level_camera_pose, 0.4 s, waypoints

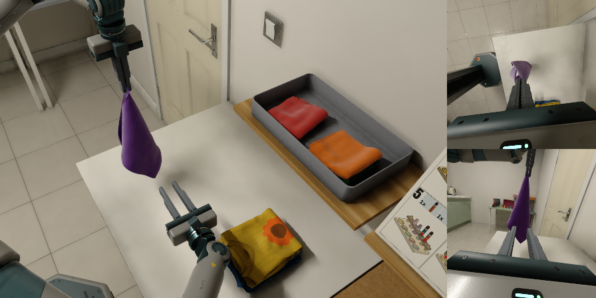R -154 894 688, -51 3 86, 86 0 51, 29. L -277 688 895, 0 100 0, 84 0 54, 3. Base. Camera 1115, 0 73 69, 100 0 0
R462724422449503586586500551029 L431672474500600500584500554003 B500500500

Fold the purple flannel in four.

L431672474500600500587500549000
